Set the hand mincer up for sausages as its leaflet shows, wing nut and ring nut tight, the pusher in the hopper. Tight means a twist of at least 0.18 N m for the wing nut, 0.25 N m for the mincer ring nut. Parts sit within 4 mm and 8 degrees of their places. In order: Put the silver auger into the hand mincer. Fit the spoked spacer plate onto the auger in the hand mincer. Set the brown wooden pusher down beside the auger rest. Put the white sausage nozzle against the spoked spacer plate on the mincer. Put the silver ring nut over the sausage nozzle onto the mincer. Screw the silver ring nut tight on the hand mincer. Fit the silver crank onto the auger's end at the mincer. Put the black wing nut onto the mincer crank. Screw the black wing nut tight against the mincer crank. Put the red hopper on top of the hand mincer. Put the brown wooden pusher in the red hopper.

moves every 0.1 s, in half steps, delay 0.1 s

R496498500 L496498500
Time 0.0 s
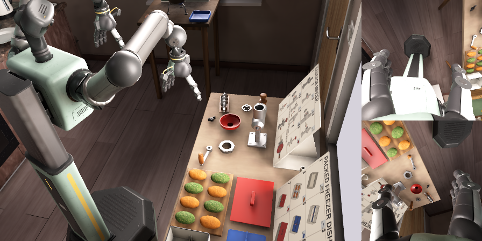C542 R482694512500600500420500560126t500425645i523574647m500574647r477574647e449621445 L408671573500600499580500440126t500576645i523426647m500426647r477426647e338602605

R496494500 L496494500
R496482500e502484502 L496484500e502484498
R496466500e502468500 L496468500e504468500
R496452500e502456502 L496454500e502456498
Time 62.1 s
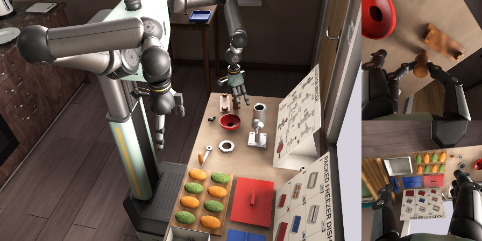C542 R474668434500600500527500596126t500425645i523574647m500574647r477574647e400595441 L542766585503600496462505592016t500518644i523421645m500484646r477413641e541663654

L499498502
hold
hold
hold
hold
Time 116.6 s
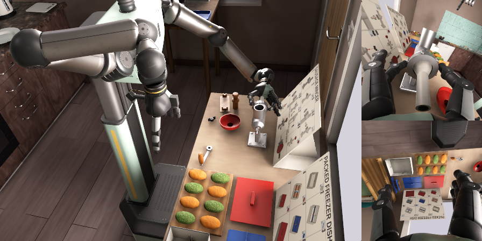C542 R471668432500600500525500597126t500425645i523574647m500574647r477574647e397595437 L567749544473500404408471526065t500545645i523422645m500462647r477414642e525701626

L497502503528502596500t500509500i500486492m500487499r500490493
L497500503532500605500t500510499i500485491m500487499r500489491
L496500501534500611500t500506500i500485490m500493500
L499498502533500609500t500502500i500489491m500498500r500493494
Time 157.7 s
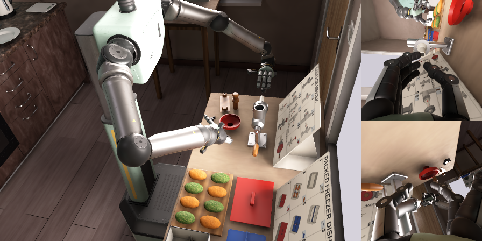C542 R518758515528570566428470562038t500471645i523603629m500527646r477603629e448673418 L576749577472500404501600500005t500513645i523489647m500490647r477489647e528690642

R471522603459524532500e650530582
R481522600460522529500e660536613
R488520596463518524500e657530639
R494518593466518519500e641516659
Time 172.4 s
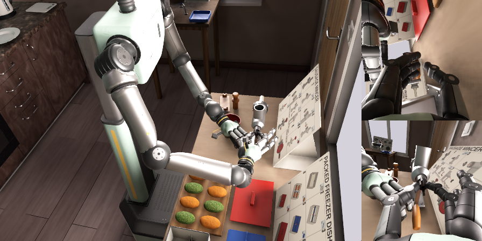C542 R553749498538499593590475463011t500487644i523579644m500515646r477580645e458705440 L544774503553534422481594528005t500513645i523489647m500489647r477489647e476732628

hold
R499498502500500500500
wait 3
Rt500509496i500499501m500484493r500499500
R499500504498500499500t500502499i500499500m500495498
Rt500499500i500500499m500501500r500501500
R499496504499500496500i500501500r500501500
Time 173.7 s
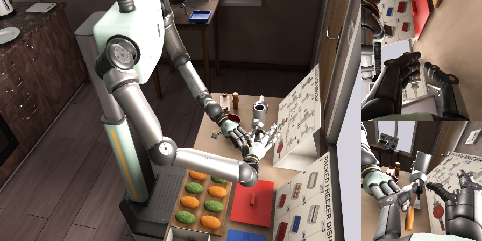C542 R555744497529500596589464472017t500482645i523579645m500517646r477580645e465700439 L544774503553534422481594528005t500513645i523489647m500489647r477489647e476732628

R531478492491498473500t500488499i500515491m500510500r500513492
R529492492493498473500t500484499i500516490m500511500r500514492
R525506493493500473500t500485499i500514490r500513491
R517516495491500473500t500489499i500510493r500510492
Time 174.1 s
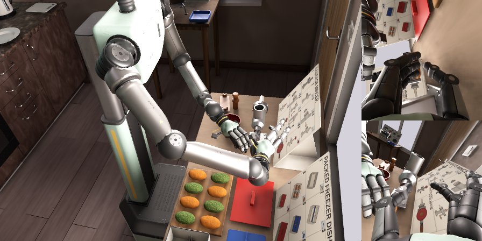C542 R562741494528500596580445477042t500468645i523594636m500528646r477593637e473694440 L544774503553534422481594528005t500513645i523489647m500489647r477489647e476732628

R504526501491500473500r500507494
R491530504491500473500i500503498
R476528511491500473500i500501499r500503498
R464518514493500473500t500497501
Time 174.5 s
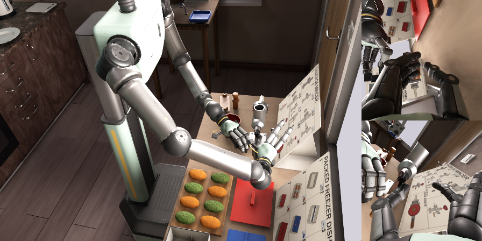C542 R563746494528500596567428481049t500464644i523602630m500531646r477601630e477694443 L544774503553534422481594528005t500513645i523489647m500489647r477489647e476732628

R457504516493500475500t500498501
R457492516493500475500t500500501i500502498
R462478514493500473500t500501501
R470466512491500475500t500503501
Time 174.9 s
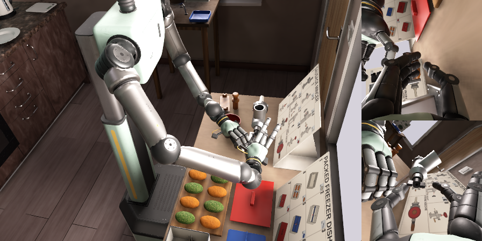C542 R554746497528500596549414486052t500461645i523601631m500531646r477603629e465696436 L544774503553534422481594528005t500513645i523489647m500489647r477489647e476732628

R483460507491500473500t500504500
R495460503493500473500t500506500
R508466500493500475500
R518474497493500475500
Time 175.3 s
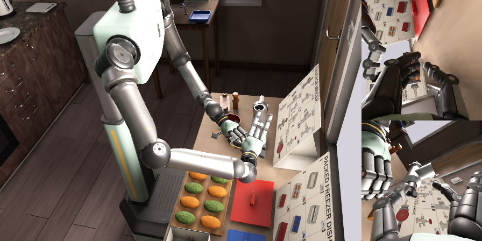C542 R552739498528500596533406490048t500465645i523601631m500531646r477603629e460694432 L544774503553534422481594528005t500513645i523489647m500489647r477489647e476732628

R524486496493498473500
R524500496491498473500
R520514497491500473500
R514524496491502473500
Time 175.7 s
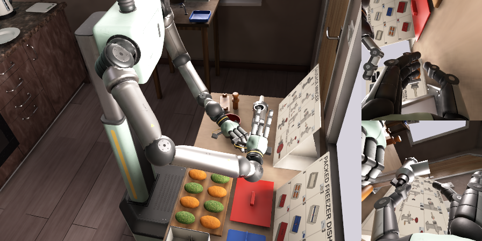C542 R557737496528500596514401496045t500468645i523601631m500531646r477603629e464692433 L544774503553534422481594528005t500513645i523489647m500489647r477489647e476732628

R501532502493500475500
R487536506493500473500
R474532511491500473500t500497500
R462522514491500475500
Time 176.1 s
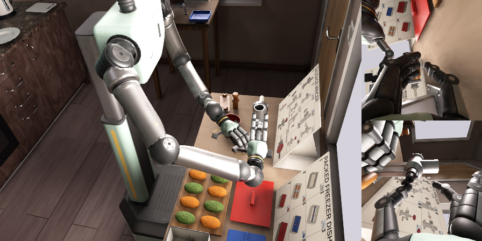C542 R556744496528500596493400502044t500470645i523601631m500531646r477603629e467693436 L544774503553534422481594528005t500513645i523489647m500489647r477489647e476732628

R457508516493500475500t500496500
R454496514493500475500
R462484512494500477500
R472476512492500479500
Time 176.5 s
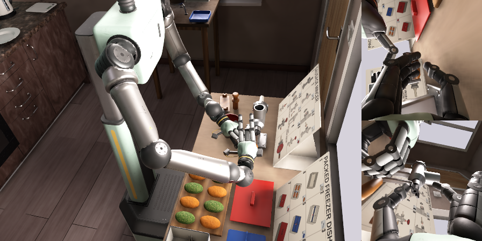C542 R547745499529500596472404508048t500465645i523601631m500531646r477603629e458694431 L544774503553534422481594528005t500513645i523489647m500489647r477489647e476732628

R484480508
R495490503499498496500t500502500
Rt500503500
R499498502t500504500
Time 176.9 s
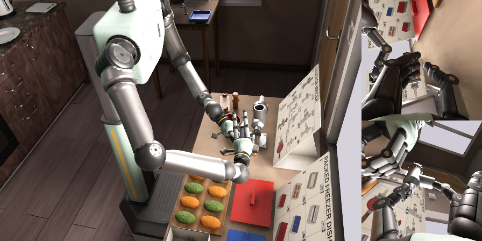C542 R545743500528500596467406510049t500464645i523601631m500531646r477603629e456692429 L544774503553534422481594528005t500513645i523489647m500489647r477489647e476732628

R499496502t500504500
R501484502t500505500
R504470501
R514468498
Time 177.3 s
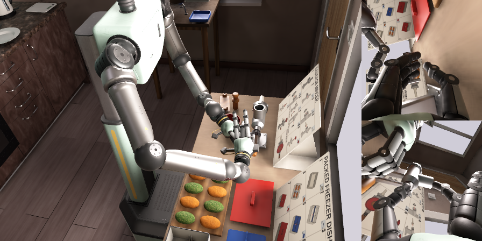C542 R546741500528500596467406510047t500466645i523601631m500531646r477603629e456692429 L544774503553534422481594528005t500513645i523489647m500489647r477489647e476732628

R526474495t500504500
R533486493
R535500491t500503500
R530516494
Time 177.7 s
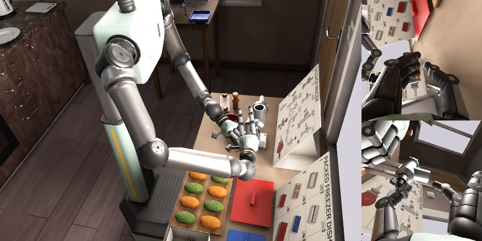C542 R551737498528500596467406509043t500470645i523601631m500531646r477603629e459690429 L544774503553534422481594528005t500513645i523489647m500489647r477489647e476732628

R520526497t500499500
R506532500t500497500
R495534503t500496500
R482530509t500494500
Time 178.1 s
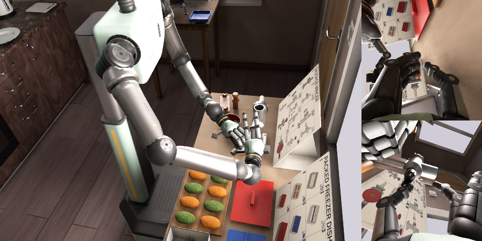C542 R555743497528500596467406510041t500472645i523601631m500531646r477603629e464692433 L544774503553534422481594528005t500513645i523489647m500489647r477489647e476732628

R469524515t500494500
R462510514t500494500
R460496513t500496501
R468480511
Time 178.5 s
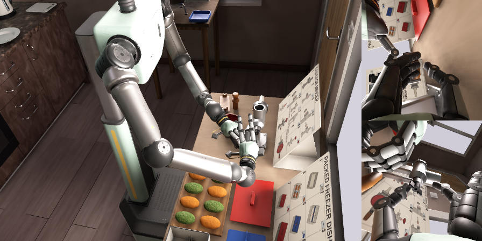C542 R548746499528500596467406510048t500465645i523601631m500531646r477603629e460694432 L544774503553534422481594528005t500513645i523489647m500489647r477489647e476732628

R478470510
R489466507
R502464501t500503500
R518468497t500504499
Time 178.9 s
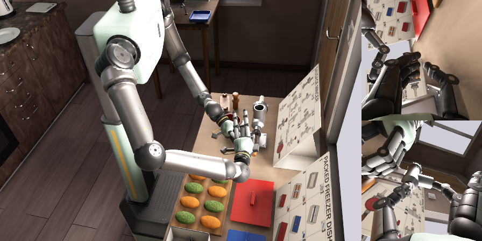C542 R546741500528500596467406510050t500463646i523601630m500531646r477603629e456692429 L544774503553534422481594528005t500513645i523489647m500489647r477489647e476732628

R526476495t500505499
R533488491t500505499
R537502490
R531516494
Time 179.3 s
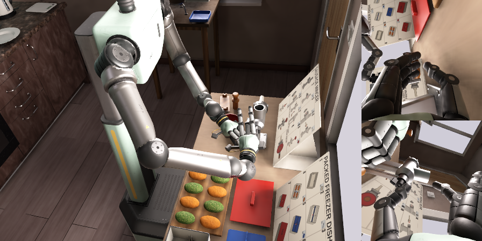C542 R551737498528500596467406509044t500469644i523601630m500531646r477603629e459690429 L544774504553534422481594528005t500513645i523489647m500489647r477489647e476732628

R522528496
R506534500t500498501
R493534506t500496501
R478528510
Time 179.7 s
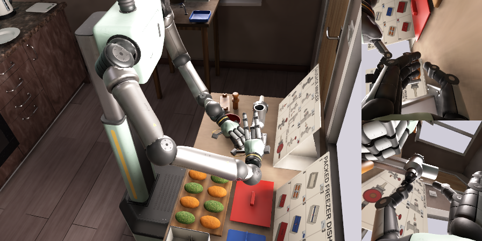C542 R555743497528500596467406510042t500471644i523601630m500531646r477603629e465692434 L544774503553534422481594528005t500513645i523489647m500489647r477489647e476732628

R470520512t500495501
R477510508
R489504505499500496500t500497500
R495510503493500475500
